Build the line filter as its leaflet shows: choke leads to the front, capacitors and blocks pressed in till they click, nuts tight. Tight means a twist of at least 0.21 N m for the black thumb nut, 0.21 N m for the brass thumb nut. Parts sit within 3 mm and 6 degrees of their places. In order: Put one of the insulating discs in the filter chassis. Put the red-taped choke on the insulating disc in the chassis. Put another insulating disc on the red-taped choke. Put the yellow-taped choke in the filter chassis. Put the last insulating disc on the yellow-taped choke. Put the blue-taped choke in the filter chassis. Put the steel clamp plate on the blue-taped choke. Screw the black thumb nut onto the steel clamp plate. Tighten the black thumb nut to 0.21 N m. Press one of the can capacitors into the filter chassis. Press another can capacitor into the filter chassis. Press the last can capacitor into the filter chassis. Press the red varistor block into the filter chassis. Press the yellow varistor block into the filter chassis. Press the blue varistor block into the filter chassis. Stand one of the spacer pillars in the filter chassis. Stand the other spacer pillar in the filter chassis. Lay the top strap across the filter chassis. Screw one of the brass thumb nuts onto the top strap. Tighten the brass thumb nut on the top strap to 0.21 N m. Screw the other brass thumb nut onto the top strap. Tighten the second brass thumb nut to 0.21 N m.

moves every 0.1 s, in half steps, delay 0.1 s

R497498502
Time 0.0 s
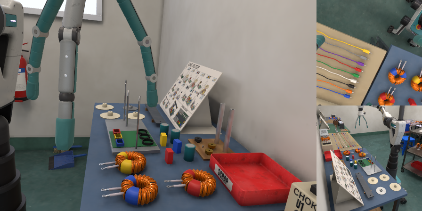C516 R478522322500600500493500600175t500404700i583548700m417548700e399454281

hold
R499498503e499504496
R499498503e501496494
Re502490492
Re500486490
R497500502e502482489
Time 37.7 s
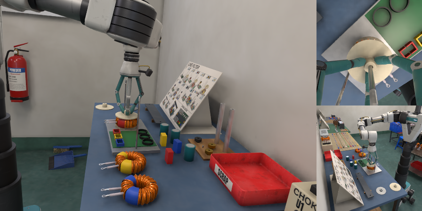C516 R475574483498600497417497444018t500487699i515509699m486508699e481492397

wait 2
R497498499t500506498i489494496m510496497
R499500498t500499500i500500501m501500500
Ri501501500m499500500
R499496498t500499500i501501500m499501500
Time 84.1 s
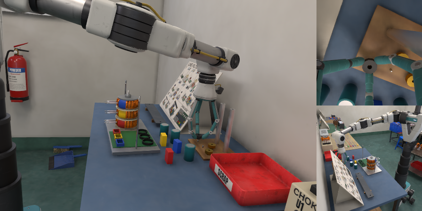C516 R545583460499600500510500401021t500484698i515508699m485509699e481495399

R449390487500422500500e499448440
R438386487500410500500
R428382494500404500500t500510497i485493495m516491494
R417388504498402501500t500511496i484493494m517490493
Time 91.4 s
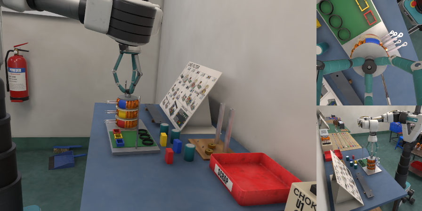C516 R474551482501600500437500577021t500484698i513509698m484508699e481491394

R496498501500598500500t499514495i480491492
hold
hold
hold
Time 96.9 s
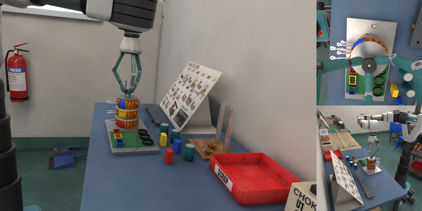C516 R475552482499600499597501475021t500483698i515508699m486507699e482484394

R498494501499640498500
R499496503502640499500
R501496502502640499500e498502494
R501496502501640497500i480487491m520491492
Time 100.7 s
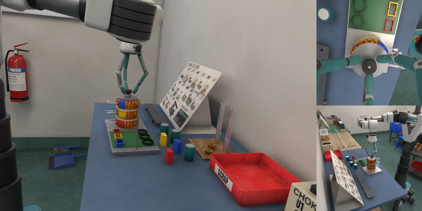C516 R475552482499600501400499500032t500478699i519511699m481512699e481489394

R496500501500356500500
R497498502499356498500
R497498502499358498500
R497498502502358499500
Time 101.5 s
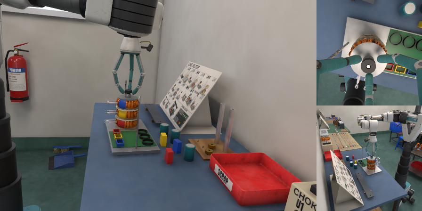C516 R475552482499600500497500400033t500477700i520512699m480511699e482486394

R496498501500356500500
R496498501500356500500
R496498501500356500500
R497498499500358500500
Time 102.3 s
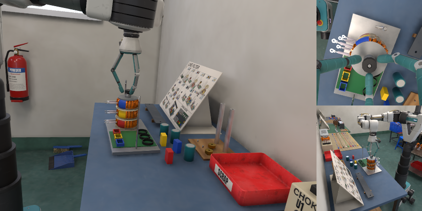C516 R475552482500600499599500515033t500477700i520512699m480511699e482483394

R497498499500356500500
R496498501500356500500
R496498501500364500500
R497498502500402500500
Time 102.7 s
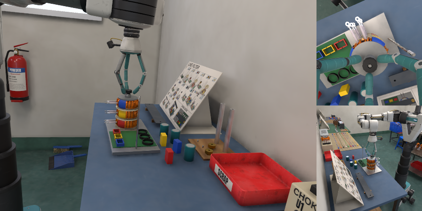C516 R475552482500600500556500583033t500477700i520512699m480511699e482482394

hold
hold
hold
hold
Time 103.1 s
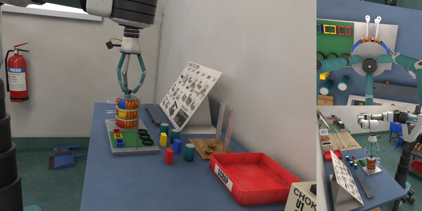C516 R475552482500600500517500599033t500477700i520512699m480511699e482482394

hold
R497496499500544500500t500506500i496497500m505497500
R496496501500588500500t500512500i491495500m509495500
R497498499500622500500t500511500i490494500m510494500
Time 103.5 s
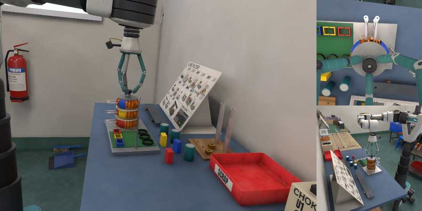C516 R475551482500600500528500596027t500481700i518510699m483510699e482482394

R497498499500634500500t500501499i499500499m501499499
R497500499500636500500t500507497i491496496m509493496e498504494
R497500499500638500500t500514494i482491492m517488492
R498498501500638500500t500519493i476488490m522485490
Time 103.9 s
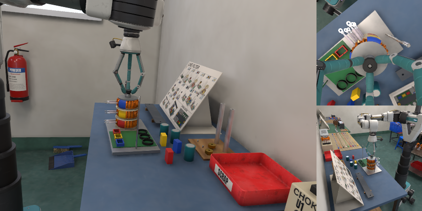C516 R475552482500600500586500551023t500484700i517509699m485510699e482483394

R498498501500640500500
R498498501500640500500i476489491m520486491
R498496501500640500500
R500496500500638500500e499502498
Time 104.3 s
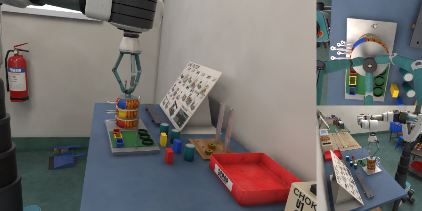C516 R474552482499600500597501475021t500484699i516508699m486508699e482484394

R500498500500638500500
R500498500499640498500
R500498500499640498500
R500498500500640500500
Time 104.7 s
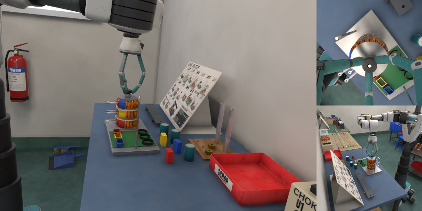C516 R474552482499600500550500413021t500484699i516508699m485508699e482485394

R500498500500640500500
R499498498500640500500
R499498498498638501500m522489491
R499498498498638501500e499504498
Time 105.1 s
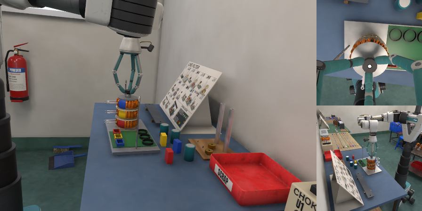C516 R474552482499600501472501404021t500484699i516509699m485508699e482486394

R499498498500638500500
R499496498499640498500
R498496497499640498500
R498496497498640501500
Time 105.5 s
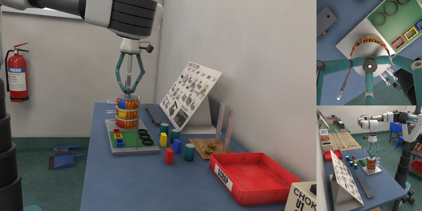C516 R475552483500600501412500452021t500484699i516509699m485508699e482487394

R498496497500638500500
R498496497500638500500
R496496498500638500500
R496496498498640501500e499506498
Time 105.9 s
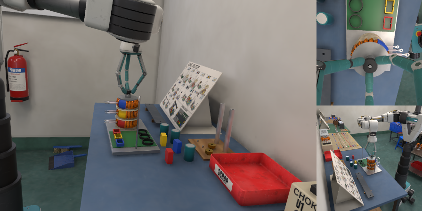C516 R475552482500600501404500529021t500485699i515509699m485509699e481489394

R494496499498640501500
R494496499500640500500
R494496499500632500500
R494496499500594500500
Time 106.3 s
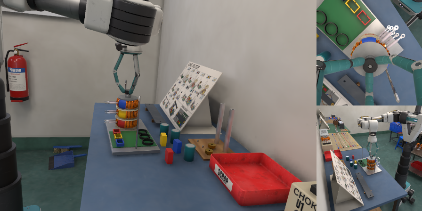C516 R475552482501600500454500589021t500485699i516509699m485509699e481491394

R496496501500552500500
hold
hold
hold
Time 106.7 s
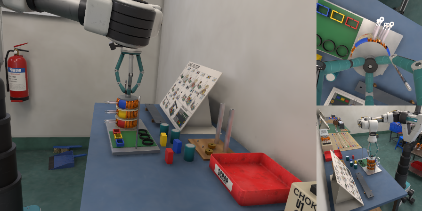C516 R475552482500600500484500599021t500485699i516509699m485509699e481492394

hold
Rt500508497i488493496m512494496
R494498502500496500500t500501500i500500501m500500501
R494498502500476500500t500499500i501501500m499500500
R496498501500450500500t500499500i501501500m499501500
R497498502499416498500t500499499i502501499m499501499
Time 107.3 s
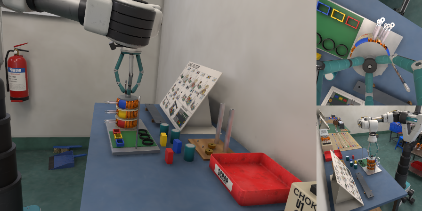C516 R475552482500600500478500598025t500483699i517510700m483509700e481492394

R497498502499386498500t500498500
R497498502500368500500t500497500i503501500m498502500
R498498501500360500500t500497500i501501500m498501500
R498498501500358500500e502484492
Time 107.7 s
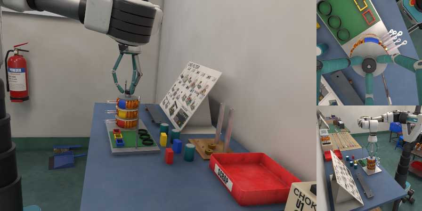C516 R474552482500600501424500565030t500480699i519511699m481511699e481491395

R498498501500358500500t500498500
R497498502500356500500i501500500
R496498501500356500500m499500500
R497498499500356500500
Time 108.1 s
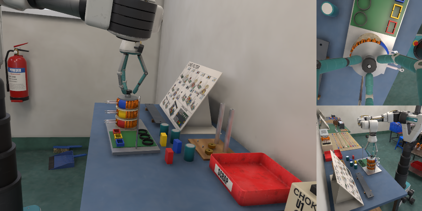C516 R474552482500600501401500489032t500477699i520511699m480511699e482488395

R499498498502358499500
R499498498502358499500
R498498501502356499500
R498496501500356500500
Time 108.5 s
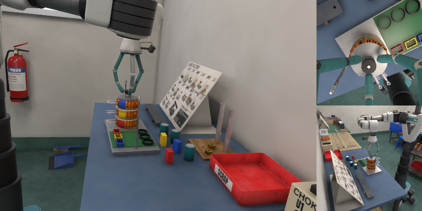C516 R475552482499600501432500427033t500477699i520511699m480511699e482487394

R498496501500356500500e501486494
R498498501500356500500
R498498501500356500500
R497498499500356500500
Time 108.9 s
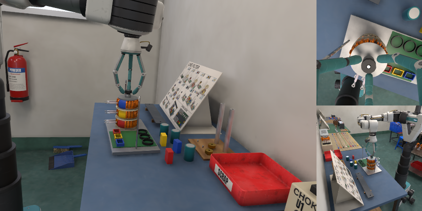C516 R475552482499600500518500402033t500477699i520511699m480511699e482485394

R497498502502358499500
R496498501502358499500
R496498501500358500500
R496498501500356500500
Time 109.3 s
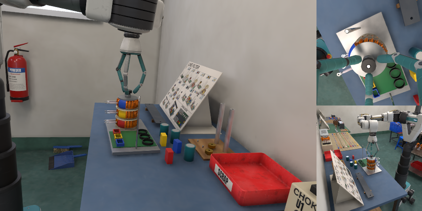C516 R475552482499600500584500446033t500477699i520511699m480511699e482484394

R496498501500356500500
R496498501500356500500e501488497
R497498499500356500500
R496498501500356500500
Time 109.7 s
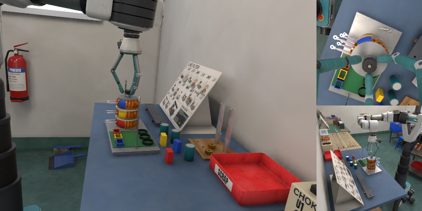C516 R475552482500600499597500525033t500477699i520511699m480511699e482483394

R496498501500356500500
R497498502500356500500
R498498501500364500500
R498498501500402500500
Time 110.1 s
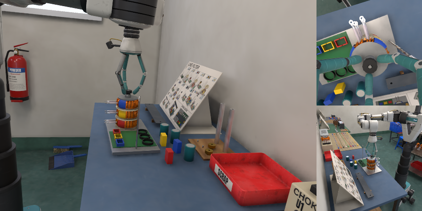C516 R475552482500600500547500588033t500477699i520511699m480511699e482482394

hold
hold
hold
hold
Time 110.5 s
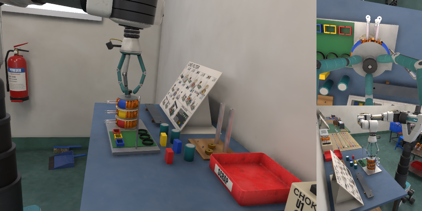C516 R475552482500600500516500599033t500477699i520511699m480511699e482482394

hold
R497496502500544500500t500504500i496498500m505498500
R497496502500588500500t500510500i491495500m509495500
R497498502500622500500t500510500i491495500m510495500
R498498501499634498500t500499500i498500499m501499499e499500496
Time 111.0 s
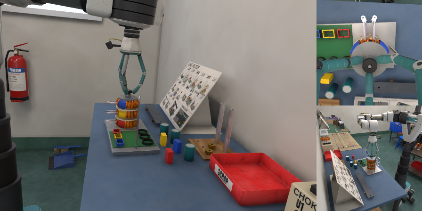C516 R475552482500600500528500596028t500480699i518510699m482510699e482482394

R498498501499638498500t500504497i491497496m507495496
R498498501500638500500t500511495i483493493m515490493
R497498499500638500500t500515495i480491492m518488492
R497496499500640500500t500511496i485493494m513490494
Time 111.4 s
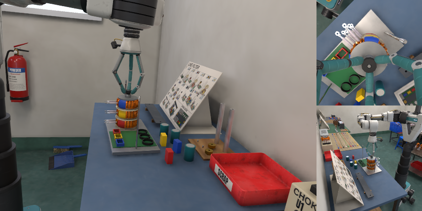C516 R475552482500600499591500542022t500482698i516508699m486509699e482482394

R496496501500640500500t500509497i487494495m511491495
R496496501500640500500
R496496501500638500500
R496498501499638498500
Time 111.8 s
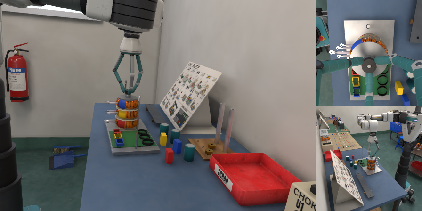C516 R475552482499600499594501465022t500483698i516508698m486509698e482484394

R496498501499638498500e499502496
R496496501499640498500
R497496499500640500500t500511497i485492495m513489495
R497496499500640500500t500509497i487494495m510490495
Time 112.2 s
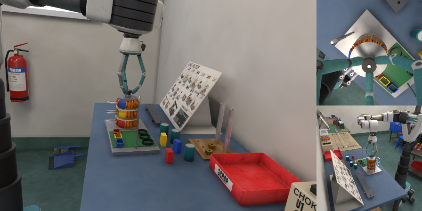C516 R474552482499600500540500409022t500483698i516508698m486509698e482485394

R497496499500638500500
R497496499499638498500t500510497i488494496
R497496499499638498500
R497496499500640500500
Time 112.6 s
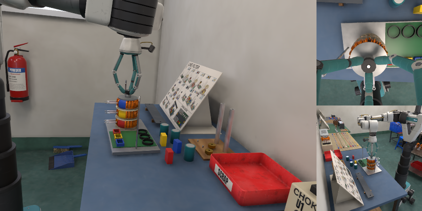C516 R474552482499600500463500407022t500482698i515508698m485508698e482487394

R498496501500640500500e499502496
R498496501500640500500
R498496501499638498500i490493496m512492495
R498496501500638500500t500512496i488491495m515490494
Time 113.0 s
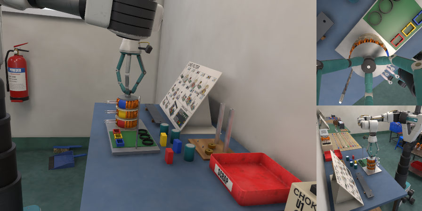C516 R474552482500600501408500462022t500482698i514509698m484508699e482488394

R498496501500638500500t500513496i485489494m517488493
R499496498500640500500t500515495i483488493m519486492
R497496499500640500500t500513496i485489494m516487493
R497496499500640500500t500514495i482488492m518486492
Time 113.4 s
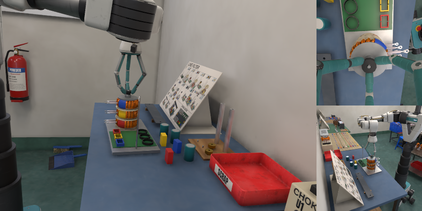C516 R475552482500600501408500539021t500483698i515509698m485509699e481489394

R497496499500638500500
R497496499500632500500
R497496499498594501500
R497496499498552501500
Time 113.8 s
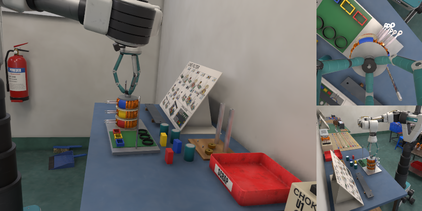C516 R475552482501600501454500589021t500483698i515509698m486509698e481492394

hold
hold
hold
hold
